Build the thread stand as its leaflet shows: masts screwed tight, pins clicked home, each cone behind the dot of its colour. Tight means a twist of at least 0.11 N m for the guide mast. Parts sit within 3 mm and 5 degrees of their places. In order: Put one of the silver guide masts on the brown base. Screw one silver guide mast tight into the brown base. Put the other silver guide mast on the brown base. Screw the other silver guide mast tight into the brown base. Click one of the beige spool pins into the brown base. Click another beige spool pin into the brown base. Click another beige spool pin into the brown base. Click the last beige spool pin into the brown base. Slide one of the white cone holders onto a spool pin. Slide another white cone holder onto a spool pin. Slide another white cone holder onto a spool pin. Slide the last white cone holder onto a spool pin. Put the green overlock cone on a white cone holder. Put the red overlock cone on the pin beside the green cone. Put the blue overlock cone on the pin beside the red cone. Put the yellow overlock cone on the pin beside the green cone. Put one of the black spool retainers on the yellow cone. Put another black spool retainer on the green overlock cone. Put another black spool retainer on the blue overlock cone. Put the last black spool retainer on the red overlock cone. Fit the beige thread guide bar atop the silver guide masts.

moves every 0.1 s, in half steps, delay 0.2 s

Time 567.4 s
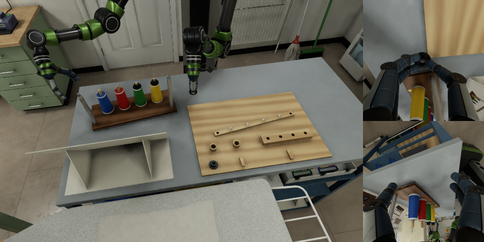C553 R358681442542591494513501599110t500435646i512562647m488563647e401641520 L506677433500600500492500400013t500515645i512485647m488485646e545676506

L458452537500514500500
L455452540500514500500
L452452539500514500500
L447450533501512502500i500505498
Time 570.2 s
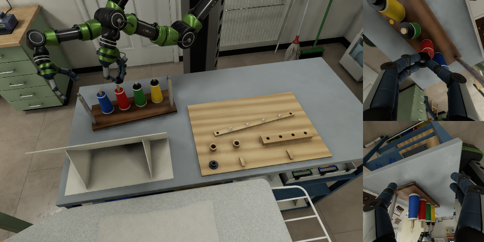C553 R358681441541591494513501599110t500435646i512562647m488563647e401641520 L423655426502600500444501417012t500515645i512485647m488485646e496640484

L442502478498514501500
L447504480
L453506484
L459506488
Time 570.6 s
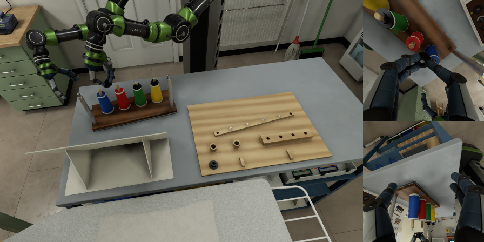C553 R358681442542591494513501599110t500435646i512562647m488563647e401641520 L411656421503600499437501422012t500515645i512485647m488485646e490630481

L465506492
L473506493
L485506496
L495504498
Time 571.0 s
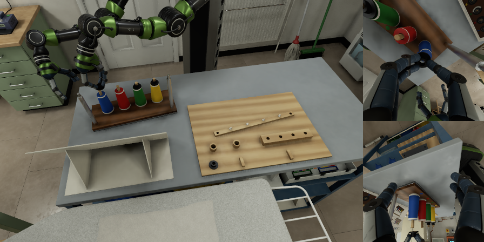C553 R358681442542591494513501599110t500435646i512562647m488563647e401641520 L405657420502600499437501422012t500515645i512485647m488485646e486622480

L501504502
hold
hold
L503500503
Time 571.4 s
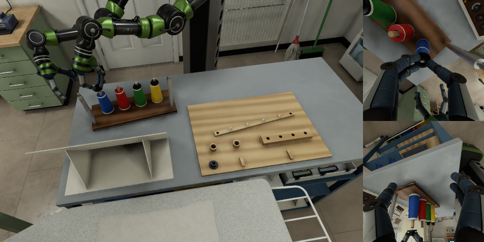C553 R358681441542591494513501599110t500435646i512562647m488563647e401641520 L404658419502600499437500422012t500515645i512485647m488485646e486621480

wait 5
L505496502
hold
hold
L505498502
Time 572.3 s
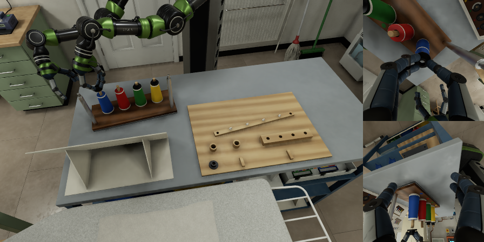C553 R358681442542591494513501599110t500435646i512562647m488563647e401641520 L404658419502600499437500422012t500515645i512485647m488485646e486621480

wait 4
L505500502
L504504500
L504506500
L503506501
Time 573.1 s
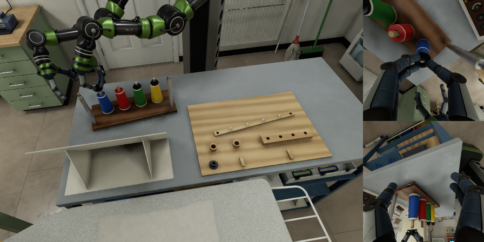C553 R358681442542591494513501599110t500435646i512562647m488563647e401641520 L405659419502600499437500422012t500515645i512485647m488485646e486622480

L503506503
hold
L505504502
hold
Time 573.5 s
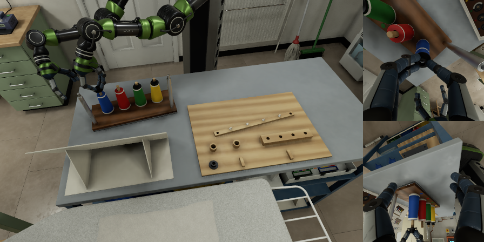C553 R358681441542591494513501599110t500435646i512562647m488563647e401641520 L404660419502600499437500422012t500515645i512485647m488485646e486622480

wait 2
L504498500
hold
L504500500
hold
L504502500
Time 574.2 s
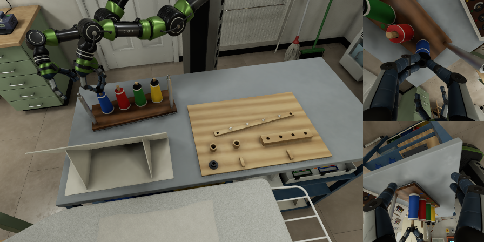C553 R358681442542591494513501599110t500435646i512562647m488563647e401641520 L405661419502600499437500422012t500515645i512485647m488485646e486622480

L505504502
L503506503
L503506503
hold
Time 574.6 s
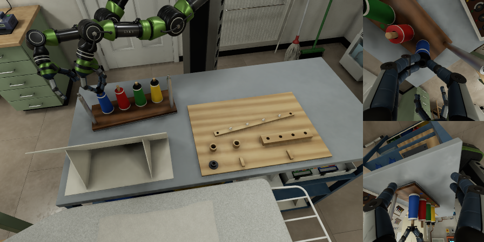C553 R358681442542591494513501599110t500435646i512562647m488563647e401641520 L405662419502600499437500422012t500515645i512485647m488485646e486623480

hold
hold
hold
L503502503
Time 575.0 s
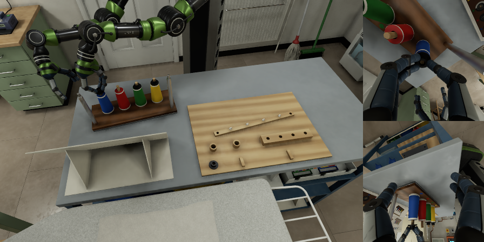C553 R358681442542591494513501599110t500435646i512562647m488563647e401641520 L405662419502600499437500422012t500515645i512485647m488485646e486623480

L503506503
L503510503
L503512503
L503512503
L503514503
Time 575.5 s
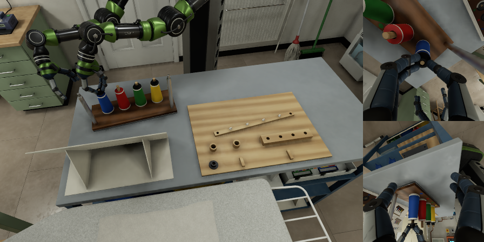C553 R358681442542591494513501599110t500435646i512562647m488563647e401641520 L405664419502600499437500422012t500515645i512485647m488485646e487623480

L505512502
L504510500
hold
L504502500
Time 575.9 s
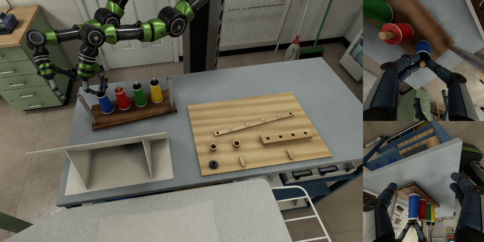C553 R358681442542591494513501599110t500435646i512562647m488563647e401641520 L405667419502600499437500422012t500515645i512485647m488485646e487624480

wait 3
Lt500497499i500504498m500501500
Lt500499500i500501500
Lt500501500i500499500m500499500
Lt500502500i500498500m500498500
Lt500503500i500496500m500496500
Lt500504500i500495500m500495500
L503498503t500506500i500495500m500494500
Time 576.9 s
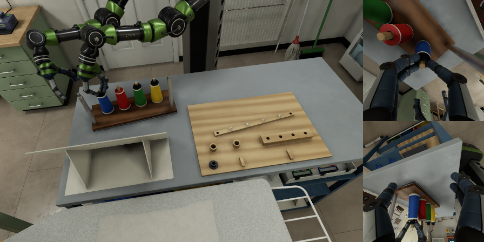C553 R358681441542591494513501599110t500435646i512562647m488563647e401641520 L405667419502600499437500422018t500517645i512483646m488483646e487624480

Li500496500m500494500
hold
Lm500499500
hold
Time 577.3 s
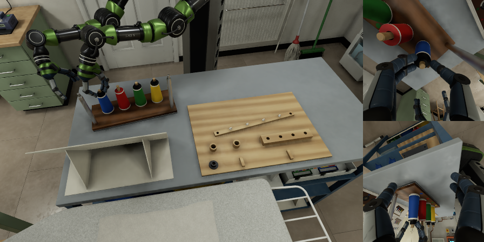C553 R358681442542591494513501599110t500435646i512562647m488563647e401641520 L405667419502600499437500422028t500523645i512478646m488477646e487624480

hold
L503494501t500502500i500498500m500499500
L503486501
L503474501
L504464500
L507460501
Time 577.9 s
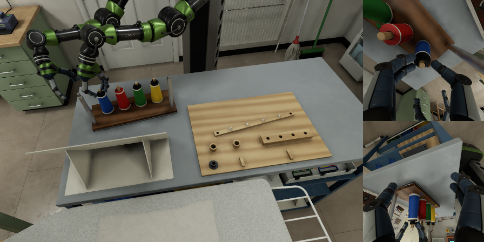C553 R358681441542591494513501599110t500435646i512562647m488563647e401641520 L405665419502600499437500422031t500525645i512476646m488476646e487624480

L511458504
L519460509
L531462515500498500500
L549472520500494500500
